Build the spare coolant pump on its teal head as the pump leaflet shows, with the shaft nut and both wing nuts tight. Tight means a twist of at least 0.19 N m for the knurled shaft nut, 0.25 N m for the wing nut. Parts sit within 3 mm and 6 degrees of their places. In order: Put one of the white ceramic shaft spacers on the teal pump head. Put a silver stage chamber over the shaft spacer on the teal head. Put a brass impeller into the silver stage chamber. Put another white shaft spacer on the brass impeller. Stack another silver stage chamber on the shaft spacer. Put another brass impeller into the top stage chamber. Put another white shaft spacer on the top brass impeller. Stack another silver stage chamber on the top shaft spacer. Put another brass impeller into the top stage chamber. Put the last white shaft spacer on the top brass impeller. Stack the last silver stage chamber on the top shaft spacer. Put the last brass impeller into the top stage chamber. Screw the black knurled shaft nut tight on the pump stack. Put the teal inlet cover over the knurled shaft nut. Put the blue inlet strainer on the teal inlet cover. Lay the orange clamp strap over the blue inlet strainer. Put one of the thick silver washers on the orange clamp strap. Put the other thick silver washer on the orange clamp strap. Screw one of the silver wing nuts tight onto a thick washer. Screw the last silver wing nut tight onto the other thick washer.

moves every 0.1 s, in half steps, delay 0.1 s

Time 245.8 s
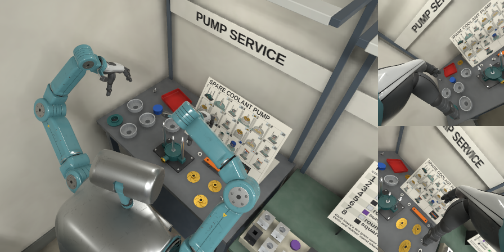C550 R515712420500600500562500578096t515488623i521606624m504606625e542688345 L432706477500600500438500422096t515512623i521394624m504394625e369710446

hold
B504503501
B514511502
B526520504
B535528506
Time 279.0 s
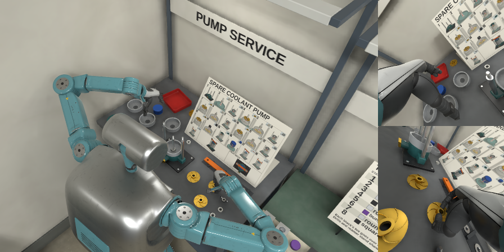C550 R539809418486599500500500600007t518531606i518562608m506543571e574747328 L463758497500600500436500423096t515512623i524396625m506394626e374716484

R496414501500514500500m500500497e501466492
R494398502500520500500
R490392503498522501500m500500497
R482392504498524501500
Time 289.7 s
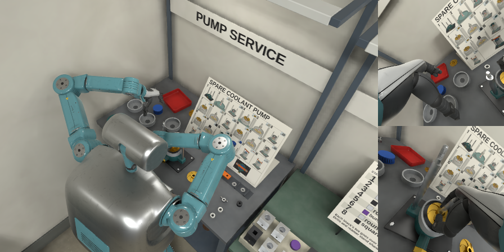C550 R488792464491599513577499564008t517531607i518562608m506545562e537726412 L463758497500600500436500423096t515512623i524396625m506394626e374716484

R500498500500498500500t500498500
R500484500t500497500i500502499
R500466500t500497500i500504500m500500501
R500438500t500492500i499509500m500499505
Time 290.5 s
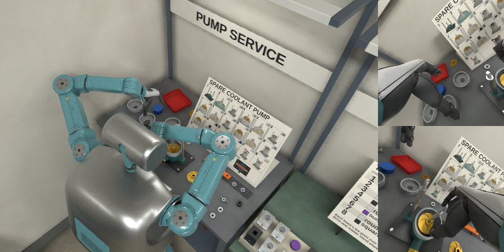C550 R488775463491599513576499565024t517520607i517574607m506543570e538719409 L463758497501600500436500423096t515512623i524396625m506394626e374716484

R480464449500522500500t500500499e471448492
R474482429500530500500m500500501e457436491
R474492419500536500500m500500501e448428485
R477498416498538501500e448438485
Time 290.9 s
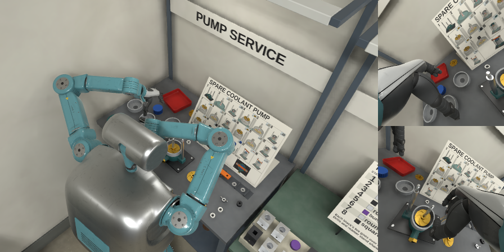C550 R484766454493599514585498553025t517519607i517574607m506543573e533708407 L463758497500600500436500423096t515512623i524396625m506394626e374716484

R483500417497538500500e451444483
R497502418497538500500e465460484
R513504419497538500500e481462476
R531506422498538501500e494460467
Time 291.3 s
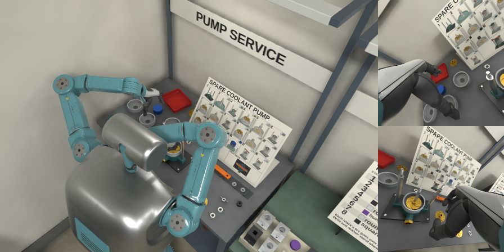C550 R481766436497599515596498528025t517519607i517574607m506543574e524696403 L463758497501600500436500423096t515512623i524396625m506394626e374716484

R544506427498540501500e511470466
R554506432498540501500e528484471
R561508439497540500500e542492472
R568510444497540500500e546496469
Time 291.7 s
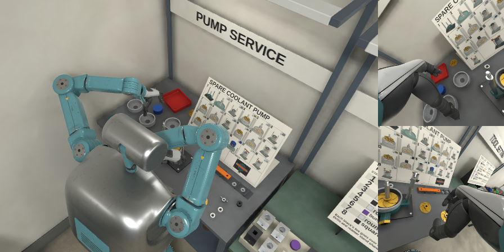C550 R490767421501599516600499500025t517519607i517574607m506543574e525690397 L463758497501600500436500423096t515512623i524396625m506394626e374716484

R572512449498540501500e551500465
R570518453498540501500
R565528456498538501500
R559538461497536500500
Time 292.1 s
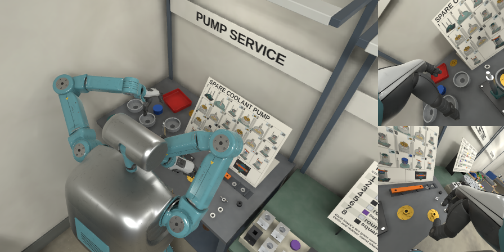C550 R504769409504599515596500472025t517519607i517574607m506543574e536690389 L463757497501600500436500423096t515512623i524396625m506394626e374716484

R551546468499534498500
R542554472500534500500
R534562476500534500500
R526572482500536500500
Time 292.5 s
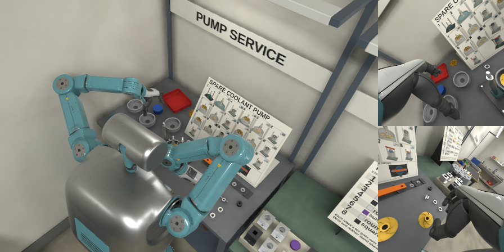C550 R516779402507599513586500448025t517519607i517574607m506543574e544695388 L463758497501600500436500423096t515512623i524396625m506394626e374716484

R520578487500536500500
R514580492500536500500
R509574495500532500500
R505558496500522500500e517560522
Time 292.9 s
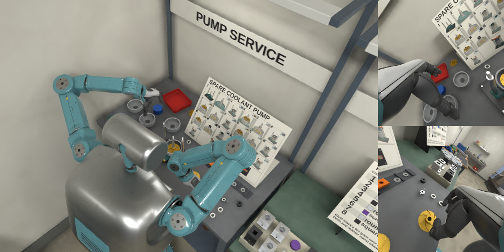C550 R520795399510599510569500427025t517519607i517574607m506543574e549706394 L463758497501600500436500423096t515512623i524396625m506394626e374716484

R502540499500510500500e523560513 Le500500500
R500522500e515538506
hold
R500500500
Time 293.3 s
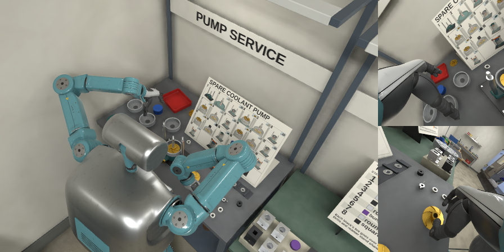C550 R521805398511599509561500421025t517519607i517574607m506543574e552717397 L463758497500600500436500423096t515512623i524396625m506394626e374716484

hold
hold
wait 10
L510508497t500493502i500502501m500502500
L519518492500504500500t500488502i500508501m500508500
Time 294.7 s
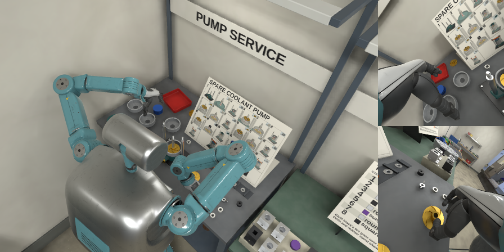C550 R521805398511599509561500421025t517519607i517574607m506543574e552717397 L463758497501600500436500423096t515512623i524396625m506394626e374716484

L527524492500516500500t500485501i500512500m500512500
L529526492500526500500t500489500i500510500m500511500
L533530490500534500500t500491499i500509499m500511499
L537532489500538500500t500490500i500511500m500512500
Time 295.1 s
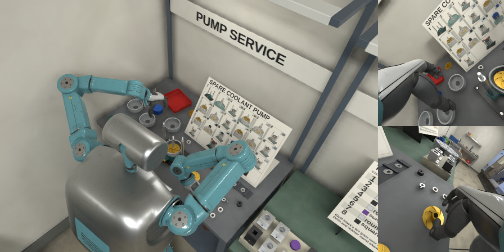C550 R521805398511599509561500421025t517519607i517574607m506543574e552717397 L469763495500600500426500432073t515496625i524409626m506406625e377717486

L537532489500538500500t500487500i500511500m500512500
L537532489500538500500t500489500i500512500m500512500e519508511
L536532487500538497500t500499500i500501500m500501500e520508510
L536532487499538498500t500495499i500503499m500503499
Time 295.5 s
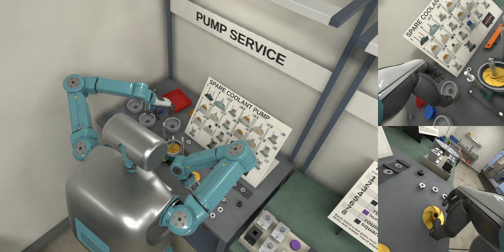C550 R521805398511599509561500421025t517519607i517574607m506543574e552717397 L477770493500600500410499456046t515483625i524423626m506421625e381719488

L535534490500538500500t500498500i500503500m500504500
L535532490500538500500i500503500m500503500
L536532487500538500500t500492499i499506500m500505500
L536532487499538498500t500501500i499500500m501500500
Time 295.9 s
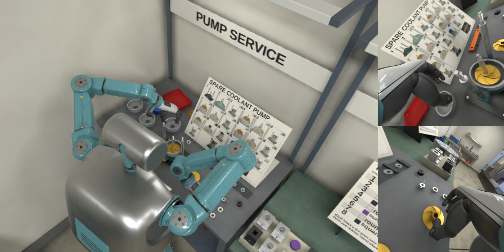C550 R521805398511599509561500421025t517519607i517574607m506543574e552717397 L484777490499600500402499482042t515481624i524425625m506424625e387722491

L537534489500538497500t500495500i500503500m500503500
L535534490502538499500t500503500i501498500m500501500
L535534490500538500500t500502500
L534534488500538500500m500499500
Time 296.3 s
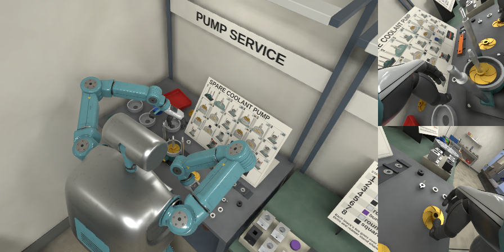C550 R521805398511599509561500421025t517519607i517574607m506543574e552717397 L492784488500600500401500510037t515478624i524427625m506426625e396727493

L534534488500538500500e548524506
L534534488500538500500
L534534488502538499500
L533536490502538499500
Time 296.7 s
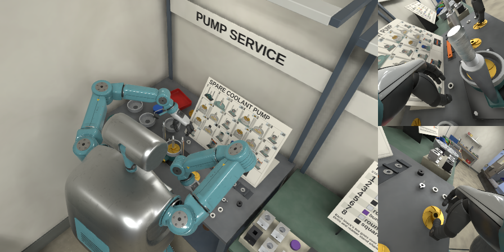C550 R521805398511599509561500421025t517519607i517574607m506543574e552717397 L499791485500600500407500537040t515480624i524425625m506425625e406733495

L531534491500536500500
L527534492500532500500
L521532494500520500500
L516526495500508500500
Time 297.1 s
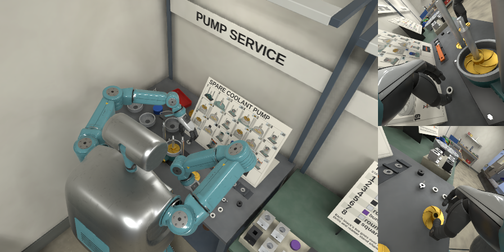C550 R521805398511599509561500421025t517519607i517574607m506543574e552717397 L506798483500600500419500559040t515480624i524425625m506425625e417741494

L509516498
hold
hold
hold
hold
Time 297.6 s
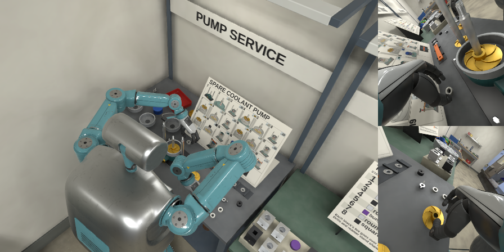C550 R521805398511599509561500421025t517519607i517574607m506543574e552717397 L507801483500600500420500560040t515480624i524425625m506425625e420743494

L498510501t500495500i500505500m500505500
L498522501
L498530501i500505500
L500530500t500496500i500505500m500505500e500510500
L500520500i500505500e500504500
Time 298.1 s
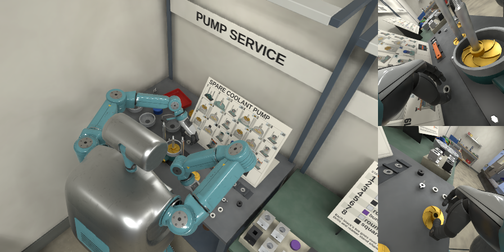C550 R521805398511599509561500421025t517519607i517574607m506543574e552717397 L507805483500600500420500560031t515476624i524430625m506430625e420746494

Lt500497500i500505500m500505500
Lt500496500i500505500m500505500
Lt500496500i500505500m500505500
Lt500496500i500505500m500505500
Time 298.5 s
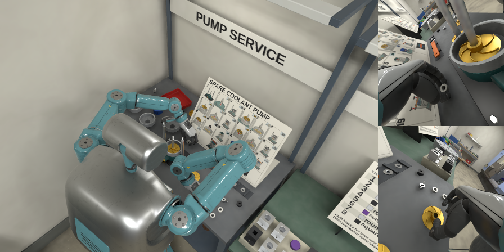C550 R521805398511599509561500421025t517519607i517574607m506543574e552717397 L507807483500600500420500560021t515472624i524436625m506436625e420746494

Lt500496500i500505500m500505500
Lt500501500i500506500m500499500
Lt500496499i499501499m500501499
L500500500t500491497i499502498m500503498
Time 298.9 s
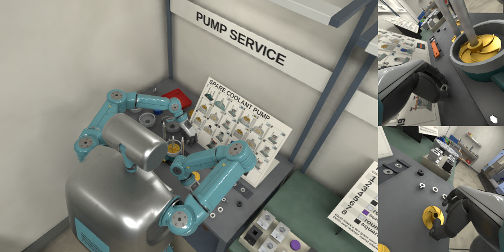C550 R521805398511599509561500421025t517519607i517574607m506543574e552717397 L507807483500600500420500560016t515471625i525441626m506439626e420746494

L500494500t501489497i499502498m500504498
L500482500t501493498m500503499
L500468500
L500446500500492500500m500504499
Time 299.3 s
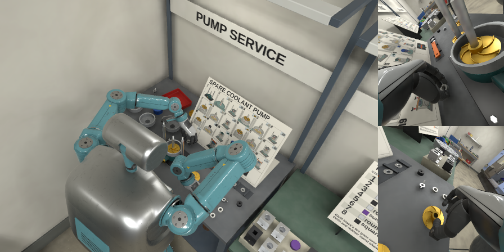C550 R521805398511599509561500421025t517519607i517574607m506543574e552717397 L507806483500600500420500560015t515469624i524440625m506439625e420745494

L500424500502482499500e480452503
L499406498502474499500t500493498e476436501
L499398498500468500500t500492498i499504499e475430497
L498396497497464500500t500491498m500505498e475432494
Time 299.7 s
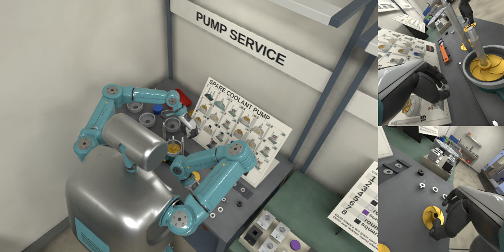C550 R521805398511599509561500421025t517519607i517574607m506543574e552717397 L507791483500600501414500551015t516469624i524440625m507439625e416736494

L496396495497464500500e477432490
L496398495500464500500e482432486
L495396494500464500500e485430481
L490400490500464500500e483432478
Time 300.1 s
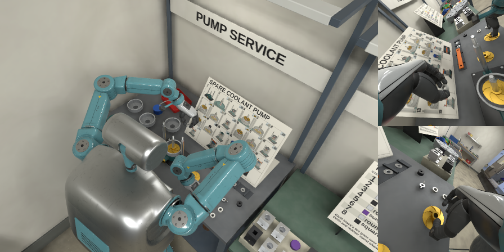C550 R521805398511599509561500421025t517519607i517574607m506543574e552717397 L506769482500600500404500527014t515469624i524440625m507439625e412721492

L489402489500466500500e486436476
L485414484500470500500e486444476
L484428482500474500500
L479454476500478500500
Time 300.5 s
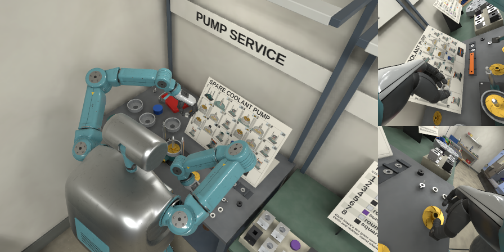C550 R521805398511599509561500421025t517519607i517574607m506543574e552717397 L504749480500600500400500502014t515469624i524440625m507439625e408708487

L473478473500480500500
L471508469498480501500
L468532466498478501500
L465558462500474500500e471486489
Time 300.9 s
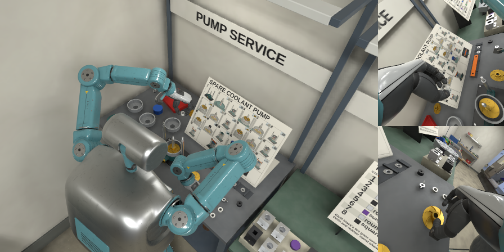C550 R521805398511599509561500421025t517519607i517574607m506543574e552717397 L498743474500600500401500486014t515469624i524440625m507439625e403702484

L459572458500468500500e477484487
L462576458500468500500e490486490
L468572466500470500500e503490495
L480556478498482501500e510498500
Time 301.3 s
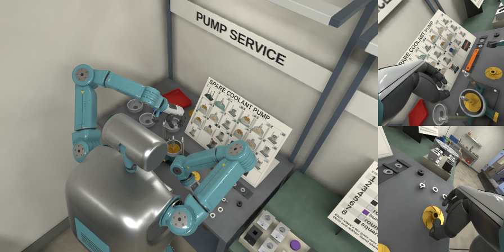C550 R521805398511599509561500421025t517519607i517574607m506543574e552717397 L490757466500600501406500466014t515469624i524440625m507439625e399699482

L490538487498492501500
L496520495
hold
L500500500
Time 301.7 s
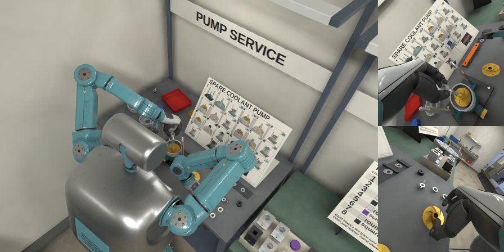C550 R521805398511599509561500421025t517519607i517574607m506543574e552717397 L487766463500600500409500458014t515469624i524440625m507439625e400699482

hold
hold
L500502500503500500500
L502506499504500499500
L503512500504500499500
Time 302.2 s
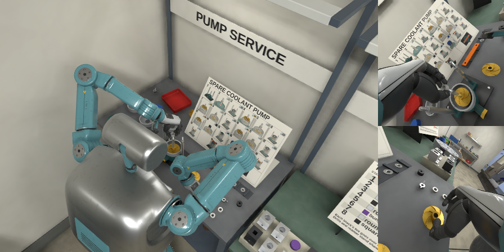C550 R521805398511599509561500421025t517519607i517574607m506543574e552717397 L487766463500600501409500458014t515469624i524440625m507439625e400699482

L503520500503500500500
L500524500
L500526500
L500526500
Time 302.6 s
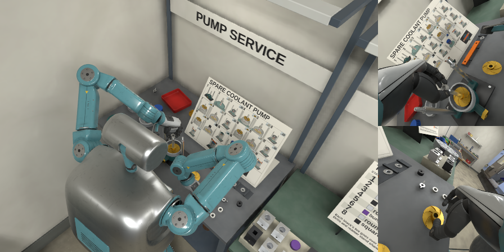C550 R521805398511599509561500421025t517519607i517574607m506543574e552717397 L488770463500600503409501458014t515469624i524440625m507439625e403700483

L500530500
L500546500t501491498m499506497e517516509
L500560500
L500562500
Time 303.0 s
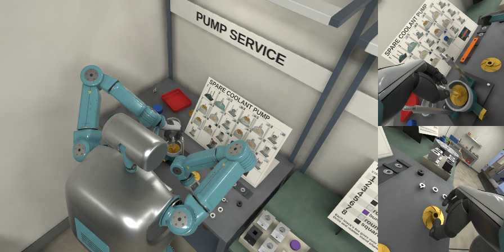C550 R521805398511599509561500421025t517519607i517574607m506543574e552717397 L488777463500600503409501458014t516469624i524440625m507439625e405703485

L500556500
L500540500
L500524500
L500512500
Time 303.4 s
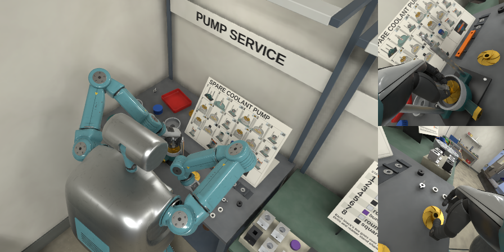C550 R521805398511599509561500421025t517519607i517574607m506543574e552717397 L488788463500600503409501458014t516469624i524441625m506440625e409710488

hold
hold
hold
L500500500500498500500t499495499i500502500m500502499
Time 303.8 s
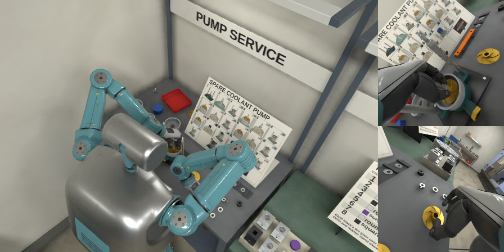C550 R521805398511599509561500421025t517519607i517574607m506543574e552717397 L488790463500600503409501458014t516469624i524441625m506440625e410711489

L500496500t501500500i500501500m500501500
L500486500t500501500i500499500m500499500
L500470500t500502500i500498500m500498500e487472490
L500442500t500502500i500497500m500498500
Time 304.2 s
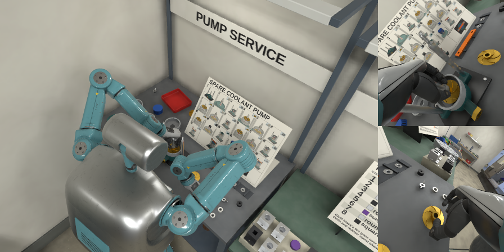C550 R521805398511599509561500421025t517519607i517574607m506543574e552717397 L488788463500600503410501457017t517471625i524440625m506439625e410711488

L500418500t500502500i500497500m500497500
L500404500t499507500i500490500m500491500
L498402501t499512500i500486500m500486500e464454470
L495412507500502500500t499516500i500482500m500483500
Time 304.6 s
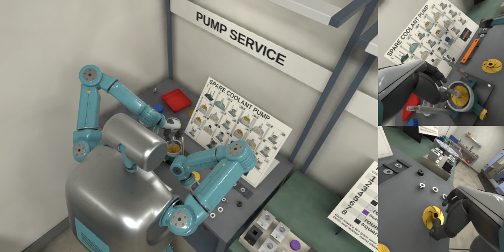C550 R521805398511599509561500421025t517519607i517574607m506543574e552717397 L488771463500600503410501457029t516476625i524432625m506432625e404702484

L490428513t500518500i499482500m500482501
L481446525t500518500i499482500m500482500
L476458537498500501500t500518500i500483500m500482500
L467472549t500518498i500484499m500483500e449532512
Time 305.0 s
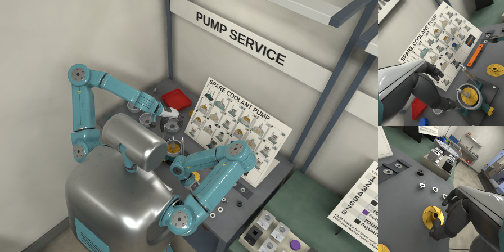C550 R521805398511599509561500421025t517519607i517574607m506543574e552717397 L485756467500600503409501458074t515498625i524409626m506409625e395697480

L459486561i500489499m500488500e442548517
L450502572500502500500i500494499e439552513
L447512578
L443524580498502501500
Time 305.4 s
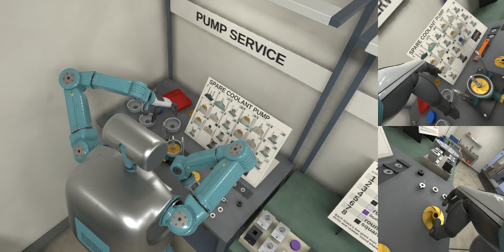C550 R521805398511599509561500421025t517519607i517574607m506543574e552717397 L476754480500600502409501459096t515512623i524395624m506394626e383706483

L443532583
L444540585
L446546580500500500500e454548493
L447552575500502500500e460544491
